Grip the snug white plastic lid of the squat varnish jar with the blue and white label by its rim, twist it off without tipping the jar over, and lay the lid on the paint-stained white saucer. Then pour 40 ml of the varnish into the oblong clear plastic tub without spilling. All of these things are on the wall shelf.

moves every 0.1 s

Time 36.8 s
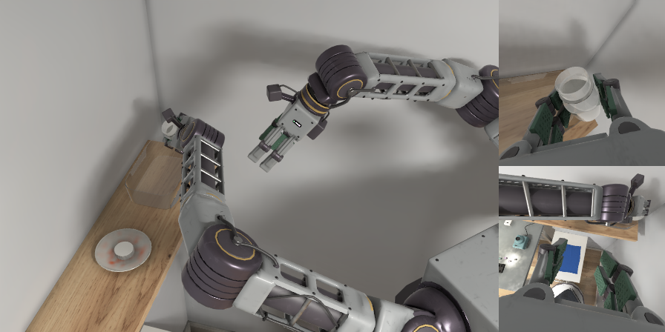C542 R506688477446584508532512594060e623678509 L453728544467553578544436563050e487682400

hold
hold
hold
hold
hold
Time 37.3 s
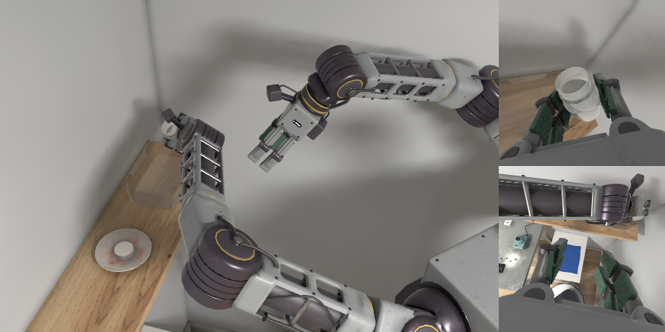C542 R506688477446584508532512594060e623678509 L453728544467553578544436563050e487682400

hold
hold
hold
L502497500503496494500
L502497502505492489500
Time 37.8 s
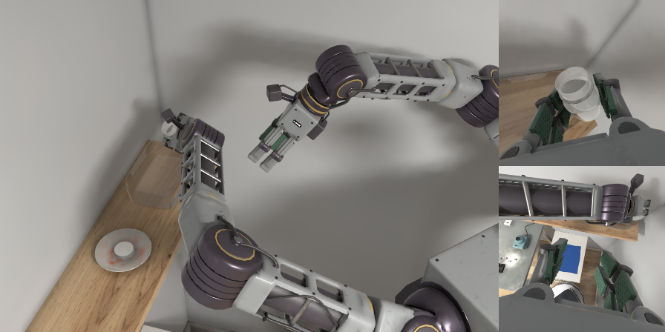C542 R506688477446584508532512594060e623678509 L453728544467553578540433562050e487682400

L502498502506491487500
L502498502506491487500
L502499502506491487500e498506506
L502499501505491488500
L501499500505493490500
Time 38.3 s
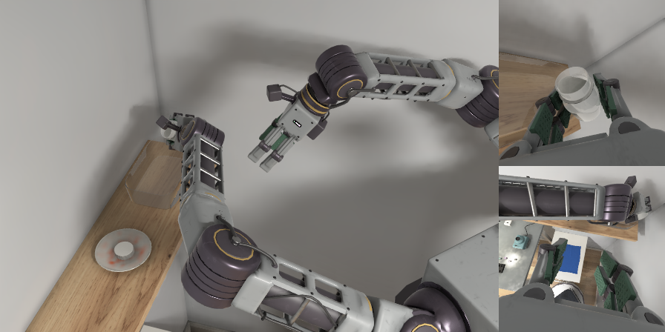C542 R506688477446584508532512594060e623678509 L453729545466553578512420559050e486684401

L502498500504495493500
L502499500503496494500
L502499500502496494500
L501499500502496494500
L501499500502496495500
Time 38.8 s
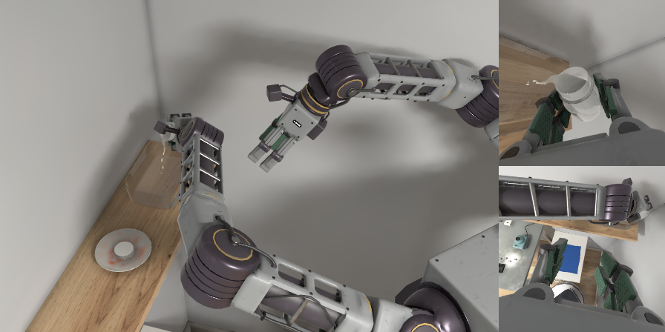C542 R506688477446584508532512594060e623678509 L452729546467553578496417555050e486684402

L501499500503497496500
L501498500503497496500
L501498499502497495500
L502498499502497496500
L502499500502497496500
